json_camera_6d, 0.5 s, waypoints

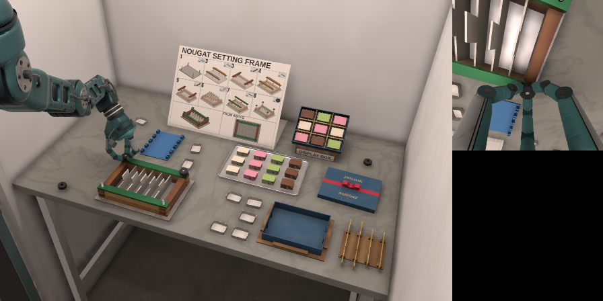R -330 16 1482, 1 78 63, -83 -34 43, 18, tips 0 -17 150, 14 8 152, -16 9 152. Base. Camera 1012, 0 -78 -63
{"arm": {"position": [-0.330, 0.016, 1.482], "rotation": [-0.552, 0.526, -0.647, -0.834, -0.341, 0.434], "gripper": 0.018, "thumb": [0.000, -0.017, 0.150], "index": [0.014, 0.008, 0.152], "middle": [-0.016, 0.009, 0.152]}, "base": [0.000, 0.000, 0.000]}

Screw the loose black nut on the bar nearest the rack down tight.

{"arm": {"position": [-0.329, 0.015, 1.482], "rotation": [-0.554, 0.525, -0.646, -0.832, -0.344, 0.435], "gripper": 0.022, "thumb": [0.000, -0.020, 0.151], "index": [0.017, 0.010, 0.152], "middle": [-0.017, 0.010, 0.151]}, "base": [0.000, 0.000, 0.000]}
